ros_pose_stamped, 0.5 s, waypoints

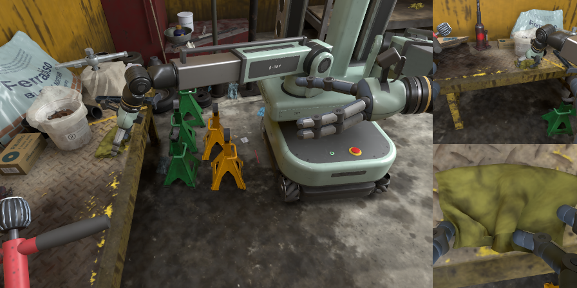R 257 -837 469, -5 -47 -88, -99 12 -1, 79, tips 0 -59 145, 12 58 146, -12 15 143. L 540 -370 760, -27 -95 -18, -96 28 0, 126, tips 0 75 145, 12 -74 147, -12 -74 147. Camera 916 -546 1024, -73 3 -68, 8 100 -4
right_pose: {position: {x: 0.2569, y: -0.8370, z: 0.4689}, orientation: {x: 0.643, y: -0.727, z: 0.163, w: 0.178}}
right_gripper: {position: 0.0785}
right_thumb: {thumb_x: 0.0000, thumb_y: -0.0592, thumb_z: 0.1450}
right_index: {index_x: 0.0115, index_y: 0.0580, index_z: 0.1464}
right_middle: {middle_x: -0.0115, middle_y: 0.0148, middle_z: 0.1429}
left_pose: {position: {x: 0.5403, y: -0.3696, z: 0.7596}, orientation: {x: 0.461, y: -0.613, z: 0.386, w: 0.513}}
left_gripper: {position: 0.1261}
left_thumb: {thumb_x: 0.0000, thumb_y: 0.0751, thumb_z: 0.1455}
left_index: {index_x: 0.0115, index_y: -0.0741, index_z: 0.1465}
left_middle: {middle_x: -0.0115, middle_y: -0.0741, middle_z: 0.1465}

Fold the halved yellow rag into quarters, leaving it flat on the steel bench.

right_pose: {position: {x: 0.2495, y: -0.8379, z: 0.4674}, orientation: {x: 0.642, y: -0.728, z: 0.168, w: 0.175}}
right_gripper: {position: 0.0802}
right_thumb: {thumb_x: 0.0000, thumb_y: -0.0589, thumb_z: 0.1450}
right_index: {index_x: 0.0115, index_y: 0.0583, index_z: 0.1465}
right_middle: {middle_x: -0.0115, middle_y: 0.0177, middle_z: 0.1440}
left_pose: {position: {x: 0.5403, y: -0.3697, z: 0.7595}, orientation: {x: 0.461, y: -0.613, z: 0.386, w: 0.513}}
